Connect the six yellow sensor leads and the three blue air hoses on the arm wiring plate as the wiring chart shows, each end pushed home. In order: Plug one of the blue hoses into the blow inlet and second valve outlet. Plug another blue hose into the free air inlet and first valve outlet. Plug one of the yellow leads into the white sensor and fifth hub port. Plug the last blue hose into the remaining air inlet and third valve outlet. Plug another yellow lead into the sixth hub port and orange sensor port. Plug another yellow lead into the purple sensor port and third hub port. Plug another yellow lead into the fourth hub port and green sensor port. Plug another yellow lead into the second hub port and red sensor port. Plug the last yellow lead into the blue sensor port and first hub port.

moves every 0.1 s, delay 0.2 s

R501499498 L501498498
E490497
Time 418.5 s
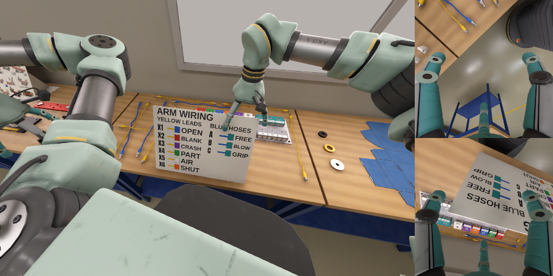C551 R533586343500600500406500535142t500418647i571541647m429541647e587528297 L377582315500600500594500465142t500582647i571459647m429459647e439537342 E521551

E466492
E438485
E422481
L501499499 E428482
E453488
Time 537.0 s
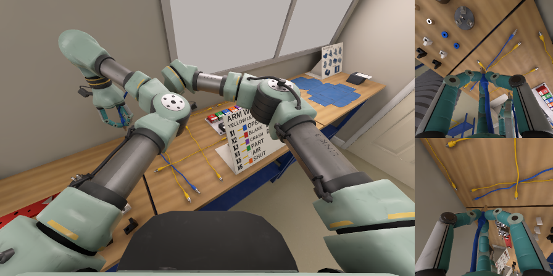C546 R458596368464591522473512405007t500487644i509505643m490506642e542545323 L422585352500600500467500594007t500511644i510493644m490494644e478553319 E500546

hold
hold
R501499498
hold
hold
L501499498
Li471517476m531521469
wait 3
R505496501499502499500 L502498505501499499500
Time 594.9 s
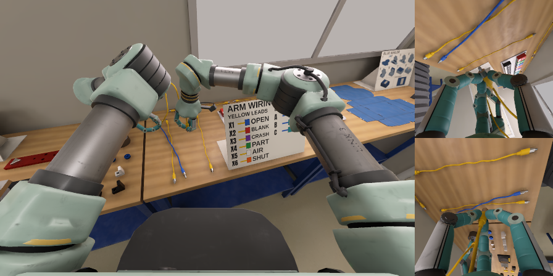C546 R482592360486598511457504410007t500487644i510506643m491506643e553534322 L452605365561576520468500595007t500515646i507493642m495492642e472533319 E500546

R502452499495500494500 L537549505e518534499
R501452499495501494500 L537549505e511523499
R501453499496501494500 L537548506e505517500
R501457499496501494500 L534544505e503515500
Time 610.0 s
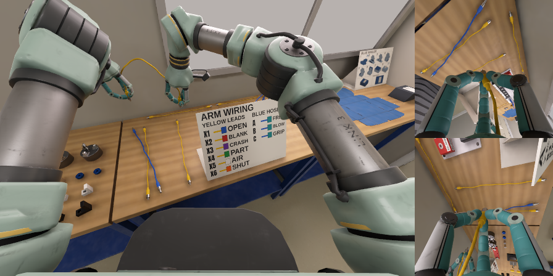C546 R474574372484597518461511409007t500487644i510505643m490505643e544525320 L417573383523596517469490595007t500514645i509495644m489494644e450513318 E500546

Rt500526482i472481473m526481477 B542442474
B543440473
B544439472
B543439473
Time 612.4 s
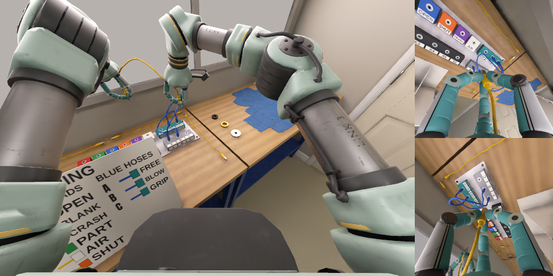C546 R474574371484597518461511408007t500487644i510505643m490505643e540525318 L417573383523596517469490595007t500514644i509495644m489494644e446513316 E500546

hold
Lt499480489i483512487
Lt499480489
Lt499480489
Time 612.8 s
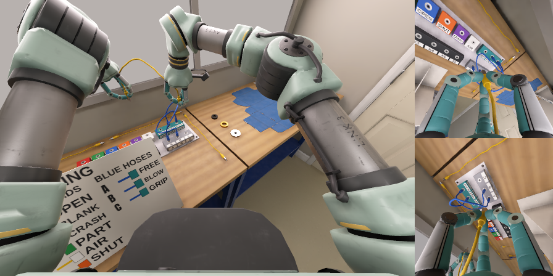C546 R474574371484597518461511409007t500487644i510505643m490505643e540525318 L417573383523596517469490595007t500514644i509495644m489494644e446513315 E500546

Lt499480488
hold
R501500498 L501501498
R501502498 L501506498
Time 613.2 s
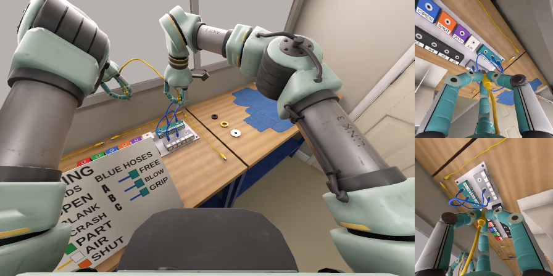C546 R474574371484597518461511408007t500487644i510505643m490505643e540525318 L417573383523596517469490595008t500514645i509496644m489495644e446513315 E500546

R502507498 L502515498
R502512498 L503526499
R503518498 L503537499
R503522498 L504546499
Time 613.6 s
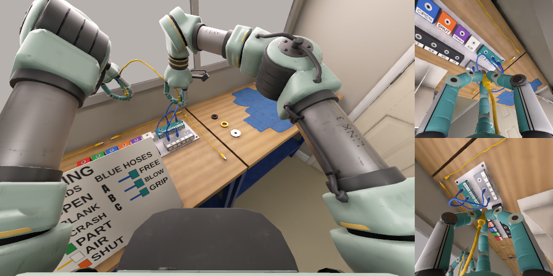C546 R474575371484597518461511409007t500487644i510505643m490505643e540526319 L417576383523596518469490595008t500514645i509496644m489495644e447515316 E500546

R503525498 L504551499t499480488
R504526498 L504555499t499480488
R504527498 L503555498501501500500t499480488
R504527498t499527481i473480473 L503555498t499480487
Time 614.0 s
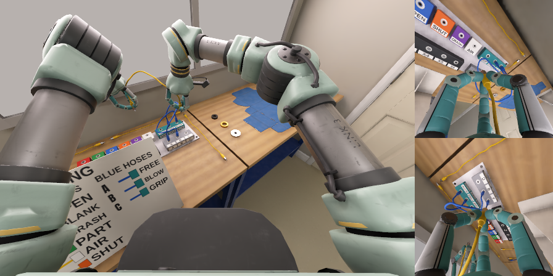C546 R474582371484597518461510408007t500487644i510505643m490505643e542530320 L418591384523596517469490595008t500514645i509496644m489495644e449522319 E500546

R503528498 L503553498t499480487
R503529498 L503551499t499480488
R502530499 L502546499t499480488e499538508
R502529499 L502539499500500501500t499480488e499536507
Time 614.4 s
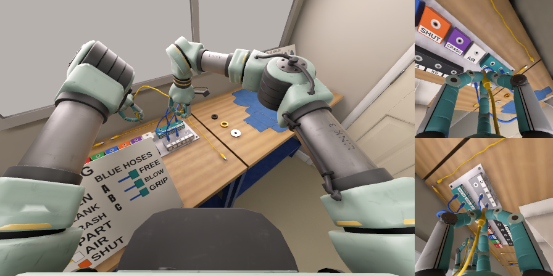C546 R475591371484597518461510408007t500487644i510505643m490505643e544535322 L418608384523596518470490595007t500514644i509495644m489494644e449531322 E500546

R501525498 L501530498t499480488
R502518498 L502521498t499480488
R502511498 L501512498t499480488
Lt499480488
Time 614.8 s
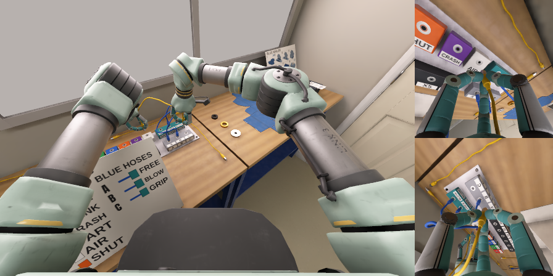C546 R475600371484597518461510408007t500487644i510505643m490505643e545540323 L419620384523596517470490595007t500513644i509495644m489494644e450540323 E500546

Lt499480488
R501500498 Lt499480488
Lt499480488
Lt499480488
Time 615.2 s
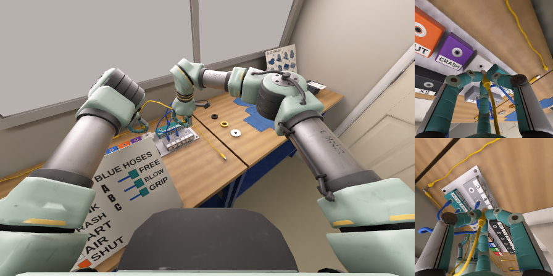C546 R475602371484597518461511408007t500487644i510505643m490505643e545541323 L419623384523596517470490595007t500513644i509495644m489494644e450541324 E500546

Lt499480488
L502499498t499480488
L502501498501499502500t499480488
L503504498501499503500t499480488
L503507498501499504500t499480488
L503508499t499480488
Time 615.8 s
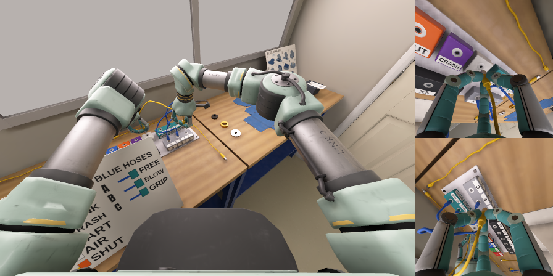C546 R475602371484597518461511409007t500487644i510505643m490505643e545541323 L419623384522596518470489595007t500513644i509495644m489494644e451541324 E500546

L501510498t499480488
L501511498t499480488i484512488
L501511498t499480488
L501512498t499478486i482513486m522517482
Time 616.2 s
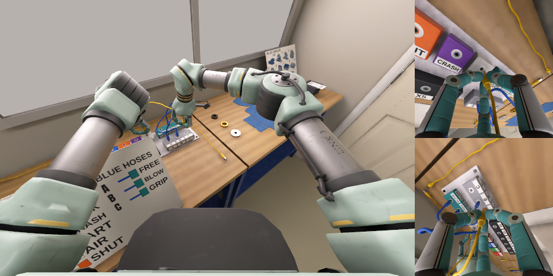C546 R475602371484597518461511408007t500487644i510505643m490505643e545541323 L419627384519596518470488595007t500514644i509495644m489494644e452543324 E500546

L501513498t499476484i479514483m525519479
L501513498t499473481i476516479m528520474
Lt498472481i475517478m530521473
L501507499t498472481
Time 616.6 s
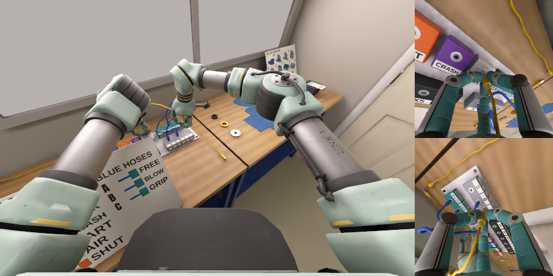C546 R475602372484597518461511409007t500487644i510505643m490505643e544542324 L419628385519596519470487594007t500513644i508496643m489495644e452545325 E500546

L501501498t500474483i471517474m531517473
L501498498
L501496498
hold
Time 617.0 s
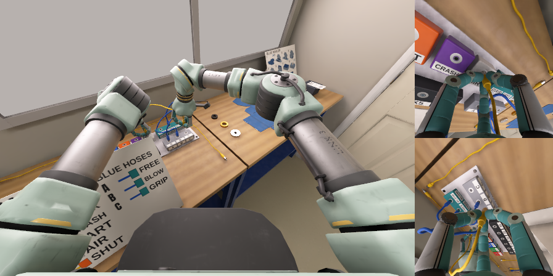C546 R475602372484597518461510408007t500487644i510505643m490505643e544542323 L419629384519596519470487595007t500513644i508495643m489494644e452545324 E500546

L501496498
Lt500477486i473516477m528517477
Lt500482490i479512484m522514484
Lt500481489i478513483m523514483
Lt500478486i475515479m527516478
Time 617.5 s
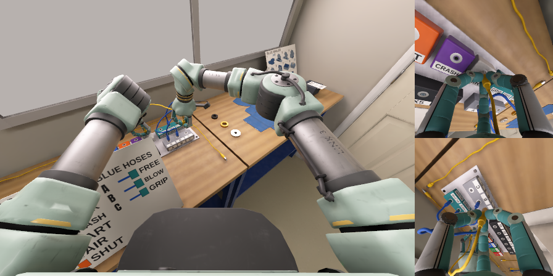C546 R475602371484597518461511409007t500487644i510505643m490505643e545541323 L419629384519596518470488595007t500513644i508495643m489494644e452544324 E500546

Lt500476485i473516477m528517476
Lt500488494i486508491m515509491
Lt500501500i500500501m500500501
Lt500502500i501499500m499499500
Lt500503500i502499500m498499500
Lt500503500i503498499m497498499
Lt500509500i510494500m492495500
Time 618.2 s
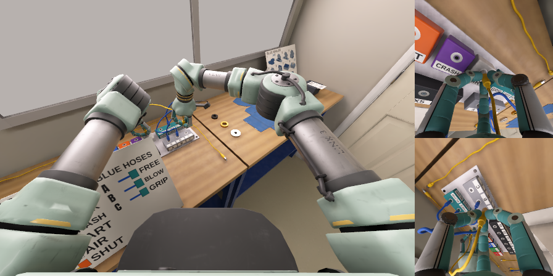C546 R475602371484597518461511409007t500487644i510505643m490505643e545541323 L419628384519596519470488595012t500516645i510494644m487493645e452544324 E500546

Lt500508501i511494501m491495501
Lt500506501i509495502m493496502
Lt500503501i505497502m496498501
Li503498502m498499501
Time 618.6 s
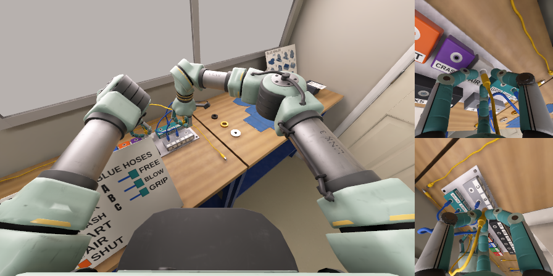C546 R475602371484597518461511408007t500487644i510505643m490505643e545541323 L419628384519596519470488595032t500525646i520488645m479488646e452544324 E500546

Li502499501
hold
Lt500501500
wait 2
L502497498
L502494498
L501489499
L501480499
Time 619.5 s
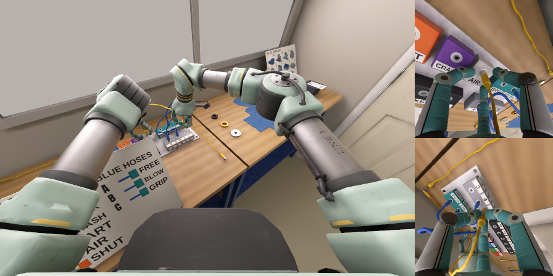C546 R475602371484597518461511408007t500487644i510505643m490505643e545541323 L419628384519596519470488595037t500527646i523486647m477487646e452544324 E500546

L501469499
L501457498
L501446498
R502497498 L502438498
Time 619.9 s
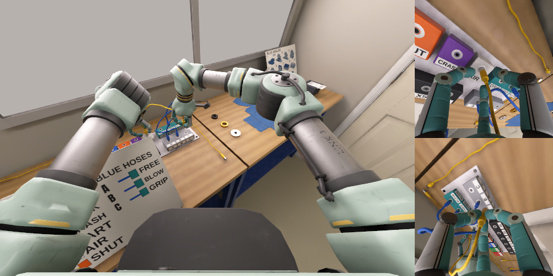C546 R475602371484597518461511408007t500487644i510505643m490505643e545541323 L419623384519596519470488594037t500527646i523486647m477487646e453539323 E500546

R502496499 L504433497
R504491500t499527481i472481474m526481478 L510434494499500499500
R505483501 L519437490499500498500
R508475503 L528444485499501498500e518464486
